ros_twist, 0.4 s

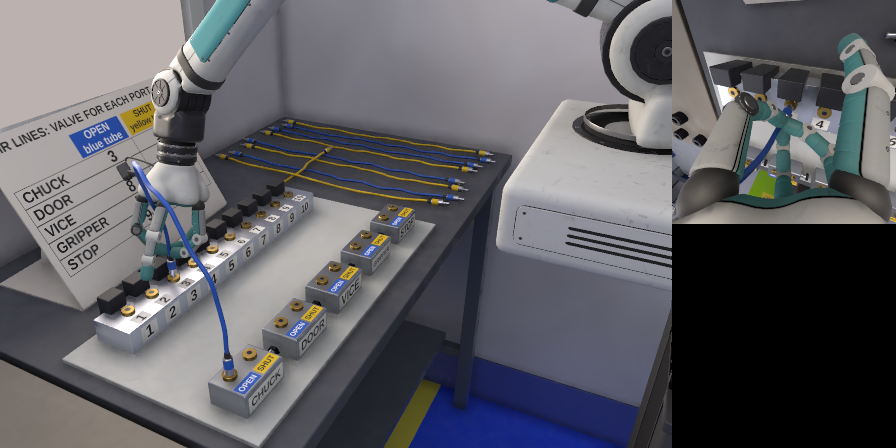R 675 167 950, 0 29 -96, -76 -62 -19, 0, tips 0 -7 132, 89 -29 145, 4 4 131, -7 8 133, -89 -29 145. Base. Camera 56 757 1442, 42 -77 -47, -88 -47 -1

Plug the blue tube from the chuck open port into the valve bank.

twist: {linear: {x: -0.001, y: 0.000, z: -0.022}, angular: {x: 0.00, y: 0.00, z: 0.00}}
gripper: {position: 0.000}
thumb: {thumb_x: 0.000, thumb_y: 0.000, thumb_z: 0.000}
index: {index_x: 0.000, index_y: 0.000, index_z: 0.000}
middle: {middle_x: 0.000, middle_y: 0.000, middle_z: 0.000}
ring: {ring_x: 0.000, ring_y: 0.000, ring_z: 0.000}
little: {little_x: 0.000, little_y: 0.000, little_z: 0.000}
cmd_vel: {linear: {x: 0.000, y: 0.000}, angular: {z: 0.000}}
